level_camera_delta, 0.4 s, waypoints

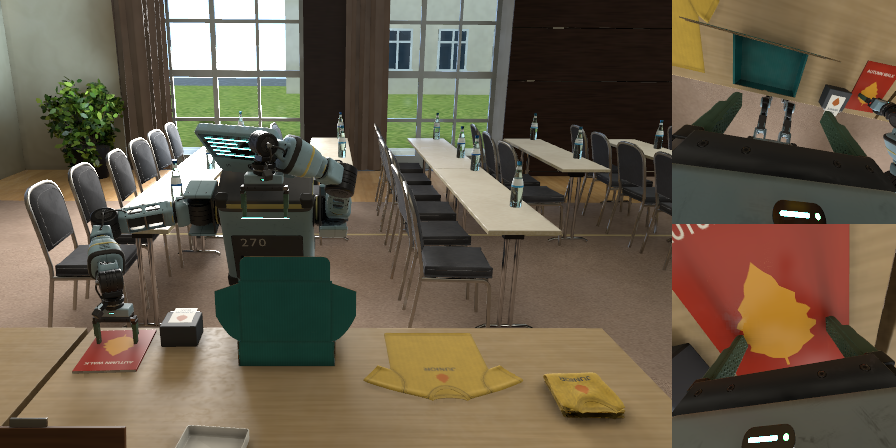R -714 920 1724, 0 100 0, -100 0 0, 110. L -208 467 1666, 0 100 0, -100 0 -2, 110. Base. Camera 941, 0 29 96, 100 -1 0

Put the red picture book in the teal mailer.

R499505546501499502501 L499500500 B500500500
